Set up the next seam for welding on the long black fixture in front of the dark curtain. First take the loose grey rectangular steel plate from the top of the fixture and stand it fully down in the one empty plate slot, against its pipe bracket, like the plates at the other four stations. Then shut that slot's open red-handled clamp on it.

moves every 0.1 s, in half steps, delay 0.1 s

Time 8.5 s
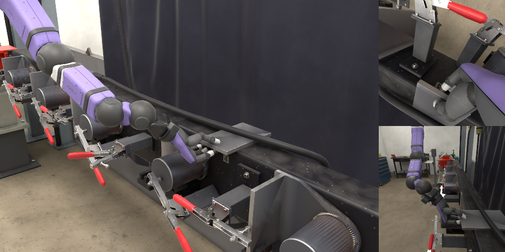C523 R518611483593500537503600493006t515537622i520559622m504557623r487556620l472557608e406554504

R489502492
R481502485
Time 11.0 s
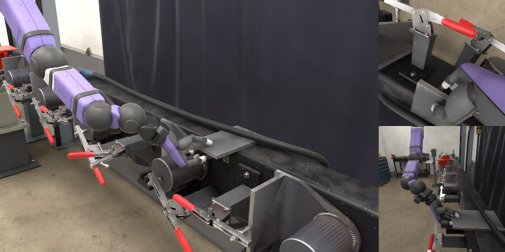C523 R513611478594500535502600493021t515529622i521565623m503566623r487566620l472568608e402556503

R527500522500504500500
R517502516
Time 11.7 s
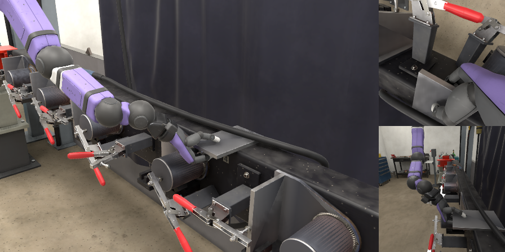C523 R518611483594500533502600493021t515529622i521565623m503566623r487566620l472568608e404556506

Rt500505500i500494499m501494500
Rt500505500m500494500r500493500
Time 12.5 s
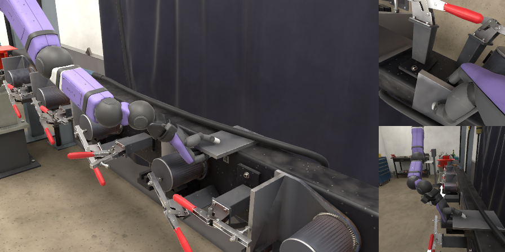C523 R518611482594500533502600493010t515532622i521558622m504557623r487556620l472571608e404556506

Rt501510497m500495499r500498499l500504500
Rt503525490i499489497m501490497r500497499
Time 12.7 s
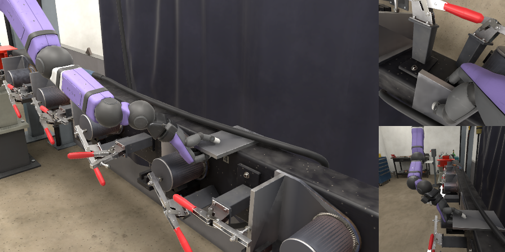C523 R518611483594500533502600493010t515532622i521558622m504557623r487556619l472572608e404556506

Rt505537480i499481493m501486494r501495498l501501500
Rt505538478i499479492m501485493r501494498
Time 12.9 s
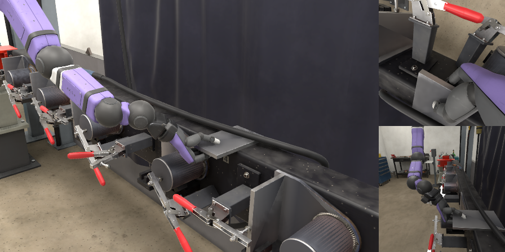C523 R518611483594500533502600493007t516535622i521558622m504556624r487556619l472574608e404556506

Rt505538477i498478491m501484492
hold
R497498499
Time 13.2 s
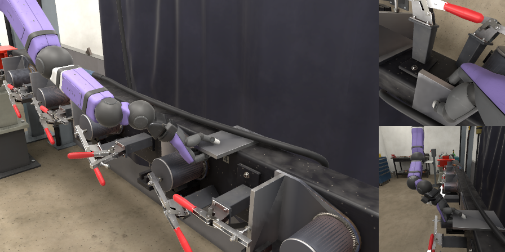C523 R518611482594500533502600493005t515536622i521557622m503556624r488555619l473574608e404556506

R487498489i498479491
R474500475
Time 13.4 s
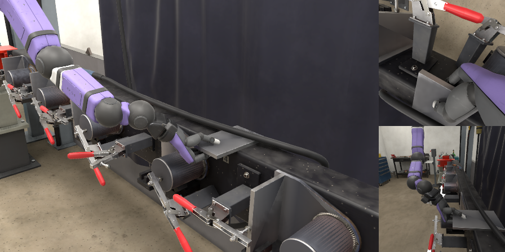C523 R518611483594500533502600493005t516536622i522557622m500555623r487555619l473573608e404556506

R456500460
R444500448
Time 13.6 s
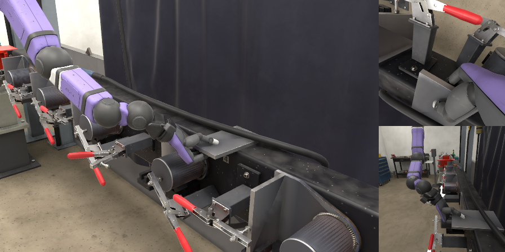C523 R515611481594500533503600493005t515536622i521557622m501556624r487555619l473573608e402557505

R439500444m505483491r501494497
R443500446
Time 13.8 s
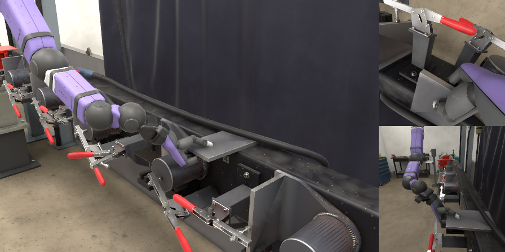C523 R511611477594500533503600493005t515536622i521557622m501556624r487555619l473573608e400558504

R455498458
R472494472t505536478i499477490m505482490
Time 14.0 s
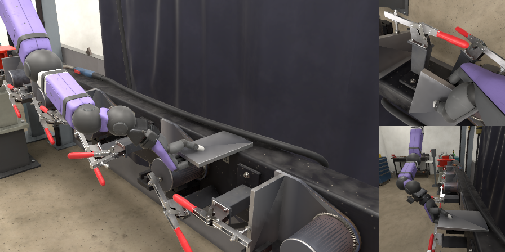C523 R505612472594500533502600493005t515537621i521558622m500556624r487555619l473573608e397558501

R488492486
Rt504535480i499475490m505480490
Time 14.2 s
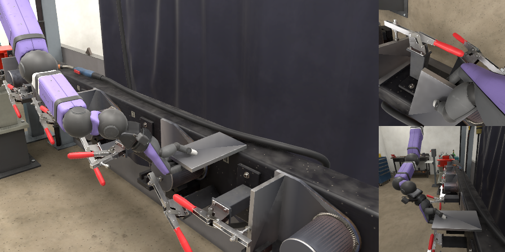C523 R501612469594500533502600493005t516538621i521559622m501557624r487556619l473573608e395558500

hold
hold
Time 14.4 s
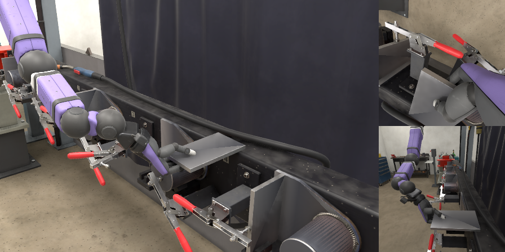C523 R501612468594500533502600493005t516538621i520559622m502557624r487556619l473573608e395558500

R504492495
R505484497e500490500
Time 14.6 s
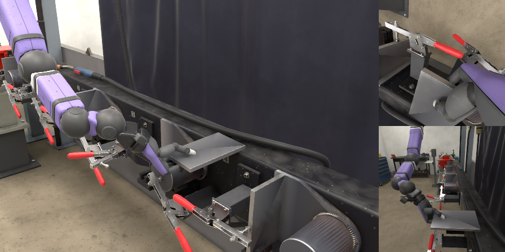C523 R501612468594500533502600493005t516538621i521559622m502557624r487556619l473573608e395558499

R504468498e500476500
R504452498t503534480m503479489e498464501
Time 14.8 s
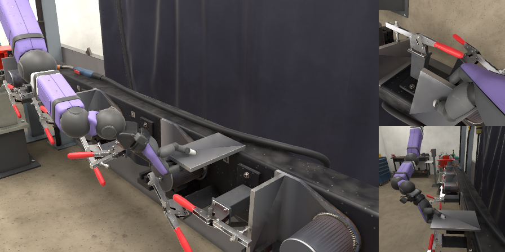C523 R501610468594500533502600493005t516537622i521558622m502557625r487556619l473573608e395556499

R504444498e498460501
R503442496e496460502
